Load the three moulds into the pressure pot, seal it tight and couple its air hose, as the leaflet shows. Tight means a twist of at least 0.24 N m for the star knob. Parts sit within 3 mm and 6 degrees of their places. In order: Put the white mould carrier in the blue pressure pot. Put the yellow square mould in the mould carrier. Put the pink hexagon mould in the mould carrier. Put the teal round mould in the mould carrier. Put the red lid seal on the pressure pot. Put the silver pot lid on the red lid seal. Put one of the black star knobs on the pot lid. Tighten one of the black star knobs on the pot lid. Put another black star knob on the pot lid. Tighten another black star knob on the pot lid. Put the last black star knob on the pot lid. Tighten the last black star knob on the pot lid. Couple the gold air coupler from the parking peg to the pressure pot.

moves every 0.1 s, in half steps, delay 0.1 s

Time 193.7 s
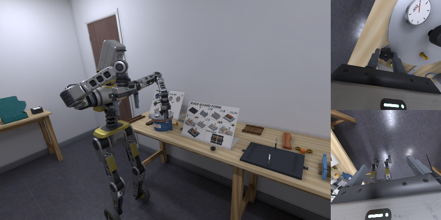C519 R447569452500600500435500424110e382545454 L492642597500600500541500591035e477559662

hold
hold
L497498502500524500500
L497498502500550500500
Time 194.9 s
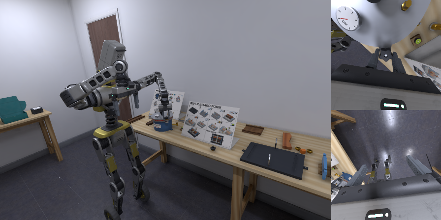C519 R447569452500600500435500424110e382545454 L492642597500600500597500477035e477560662

L499500503500580500500
L501500502500562500500
L501500502500536500500
hold
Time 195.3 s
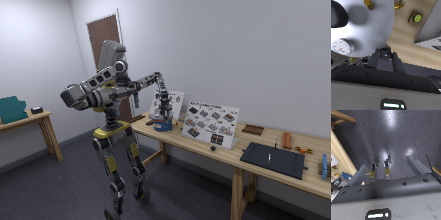C519 R447569452500600500435500424110e382545454 L492642597500600500574500433035e477559662

hold
L501500502500526500500
L501498502499552498500
L501500502499574498500
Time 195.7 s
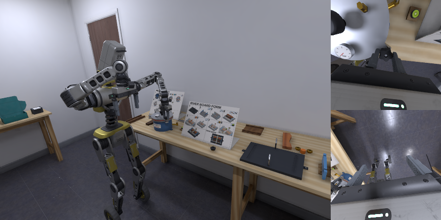C519 R447569452500600500435500424110e382545454 L491642597500600500565500424035e477559662

L501500502499588498500
L501500502499596498500
L501500502499598498500
L503500501500596500500
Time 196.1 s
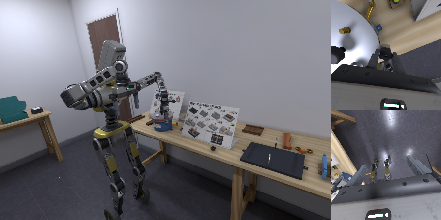C519 R447569452500600500435500424110e382545454 L491642597500600500500500400035e477559662

L503500501500596500500
L503500501499598498500
L502500499500596500500
L502500499500582500500
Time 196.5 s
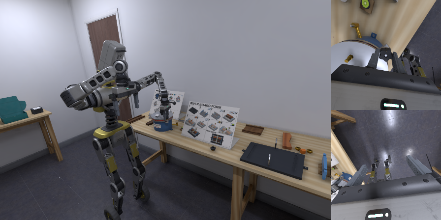C519 R447569452500600500435500424110e382545454 L491642597500600500434500425035e477558662

L502500499500562500500
L500500500500536500500
hold
hold
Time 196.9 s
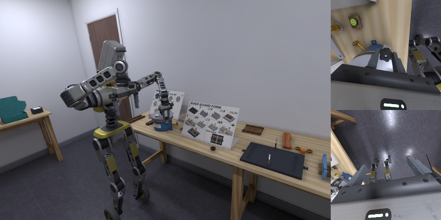C519 R447569452500600500435500424110e382545454 L492642597500600500411500455034e477558662

L500500500500506500500
L500500500500512500500
L500500500500514500500
L500500500500514500500
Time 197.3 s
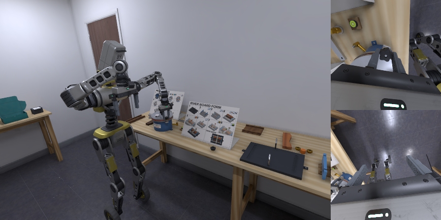C519 R447569452500600500435500424110e382545454 L492642597500600500409500458034e477558662

L500500500500514500500
L500500500500512500500
hold
hold
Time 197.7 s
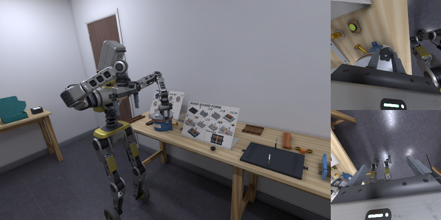C519 R447569452500600500435500424110e382545454 L492642597500600500406500466033e477558662

L500500500500504500521
hold
hold
hold
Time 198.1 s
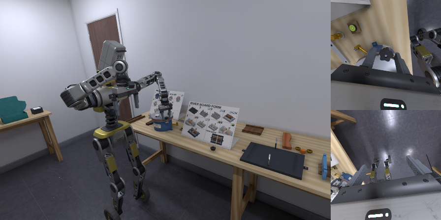C519 R447569452500600500435500424110e382545454 L492642597500600500405500468054e477558662

hold
hold
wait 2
L498482501e494494506
L498464501
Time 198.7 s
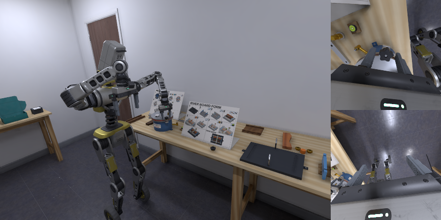C519 R447568452500600500435500424110e382545454 L491640597500600500405500468054e477558662

L503452496500496500500
L507452492500488500500
L515468482500478500500
L520488475500470500500
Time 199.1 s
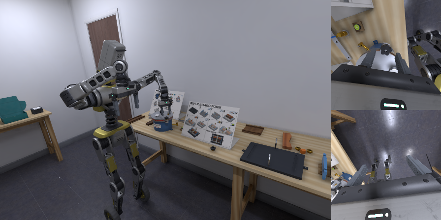C519 R447569452500600500435500424110e382545454 L493631595500600500408500460054e476557663

L523500471500466500500
L525504470500464500500
L525504470500464500500
L525502470500464500500
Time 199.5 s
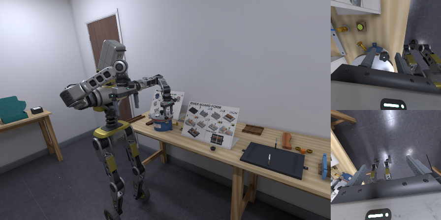C519 R447569452500600500435500424110e382545454 L498631589500600500422500437054e482569659

L523500471500464500500
L522500469500466500500
L523502471500466500500
L523502471499466498500
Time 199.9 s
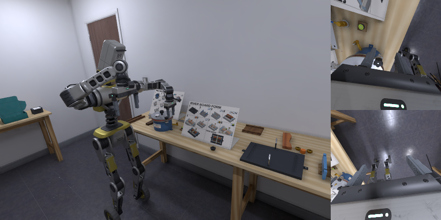C519 R447569452500600500435500424110e382545454 L503632582499600500442499419054e486580652

L521502472501464497500
L521504472500464500500
L523504471500466500500
L523504471500466500500
